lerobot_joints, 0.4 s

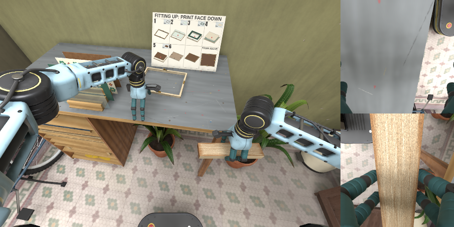R joints 40 62 -55 128 67 -95 58, 364 -226 914, -1 0 -100, 100 0 -1, 47, tips 18 -31 130, 19 32 131, -19 32 131, -19 -31 131. L joints 90 18 -108 58 -80 74 -146, 586 128 913, 0 0 -100, -100 9 0, 112, tips 19 81 121, 19 -81 121, -19 -81 121, -19 81 121. Torso joints 736. Base. Head 0 51. Camera 130 -1 1430, 62 0 -78, 0 -100 0
{"right_j1.pos": 40.3, "right_j2.pos": 62.4, "right_j3.pos": -54.7, "right_j4.pos": 128.0, "right_j5.pos": 67.2, "right_j6.pos": -94.7, "right_j7.pos": 58.0, "right_grip.pos": 43, "right_thumb_x.pos": 18.2, "right_thumb_y.pos": -31.2, "right_thumb_z.pos": 130.4, "right_index_x.pos": 18.6, "right_index_y.pos": 32.4, "right_index_z.pos": 130.8, "right_middle_x.pos": -18.6, "right_middle_y.pos": 32.5, "right_middle_z.pos": 130.8, "right_ring_x.pos": -18.6, "right_ring_y.pos": -31.2, "right_ring_z.pos": 130.7, "left_j1.pos": 89.5, "left_j2.pos": 17.7, "left_j3.pos": -108.2, "left_j4.pos": 58.3, "left_j5.pos": -80.4, "left_j6.pos": 74.2, "left_j7.pos": -146.0, "left_grip.pos": 100, "left_thumb_x.pos": 18.6, "left_thumb_y.pos": 81.1, "left_thumb_z.pos": 121.4, "left_index_x.pos": 18.6, "left_index_y.pos": -80.9, "left_index_z.pos": 121.3, "left_middle_x.pos": -18.6, "left_middle_y.pos": -80.9, "left_middle_z.pos": 121.3, "left_ring_x.pos": -18.6, "left_ring_y.pos": 80.9, "left_ring_z.pos": 121.3, "t1.pos": 736.3, "forward.pos": 0.0, "left.pos": 0.0, "turn_left.pos": 0.0, "pan.pos": -0.1, "tilt.pos": 51.5}

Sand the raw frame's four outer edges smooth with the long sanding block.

{"right_j1.pos": 40.3, "right_j2.pos": 62.6, "right_j3.pos": -54.6, "right_j4.pos": 128.5, "right_j5.pos": 67.3, "right_j6.pos": -94.8, "right_j7.pos": 58.3, "right_grip.pos": 30, "right_thumb_x.pos": 18.3, "right_thumb_y.pos": -10.2, "right_thumb_z.pos": 125.3, "right_index_x.pos": 18.6, "right_index_y.pos": -2.4, "right_index_z.pos": 118.1, "right_middle_x.pos": -18.6, "right_middle_y.pos": -2.4, "right_middle_z.pos": 118.1, "right_ring_x.pos": -18.6, "right_ring_y.pos": 3.1, "right_ring_z.pos": 118.1, "left_j1.pos": 89.7, "left_j2.pos": 18.1, "left_j3.pos": -108.2, "left_j4.pos": 59.1, "left_j5.pos": -80.5, "left_j6.pos": 74.1, "left_j7.pos": -145.6, "left_grip.pos": 100, "left_thumb_x.pos": 18.6, "left_thumb_y.pos": 81.2, "left_thumb_z.pos": 121.8, "left_index_x.pos": 18.6, "left_index_y.pos": -81.5, "left_index_z.pos": 121.8, "left_middle_x.pos": -18.6, "left_middle_y.pos": -81.5, "left_middle_z.pos": 121.8, "left_ring_x.pos": -18.6, "left_ring_y.pos": 81.5, "left_ring_z.pos": 121.8, "t1.pos": 736.3, "forward.pos": 95.8, "left.pos": 6.5, "turn_left.pos": -3.6, "pan.pos": -0.3, "tilt.pos": 51.3}
